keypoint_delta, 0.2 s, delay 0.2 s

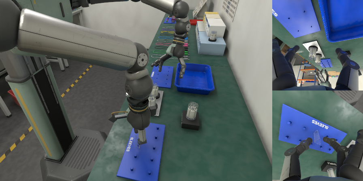R -7 494 417, -3 99 10, -27 -10 96, 30, tips 0 -25 145, 23 102 129, 0 23 147, -23 98 133. L 169 462 812, -23 93 -30, 80 0 -60, 105, tips 0 62 145, 23 -102 129, 0 -61 147, -23 -102 129. Base. Camera 568, -2 58 81, 100 3 0

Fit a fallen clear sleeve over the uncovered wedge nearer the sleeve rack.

R500500500497499511503501489t500506500i500500500m500493500r500503497 L500500500503500497496500503t500500500i500500500m500499500r500500500 B500500500
